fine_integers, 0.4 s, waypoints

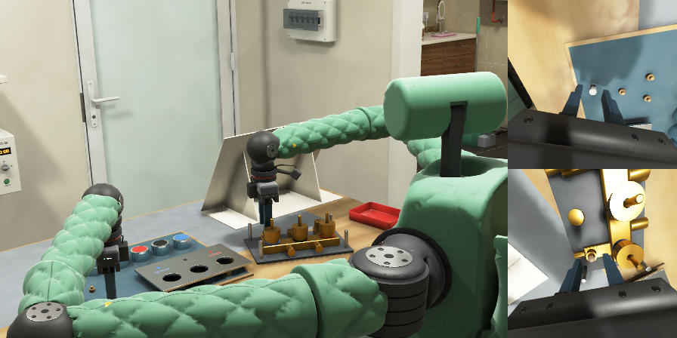R 620 -210 68, 0 0 -100, -74 67 0, 38. L 707 275 51, 0 0 -100, 74 -68 0, 35. Camera -335 1214 737, 55 -79 -29, -83 -56 -3
62005,-21014,6848,12717,-28673,1,3772,70715,27548,5088,28749,12639,-17,3543

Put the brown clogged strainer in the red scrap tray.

62120,-21203,5505,12713,-28678,-3,3772,70710,27302,3936,28752,12631,-17,3543
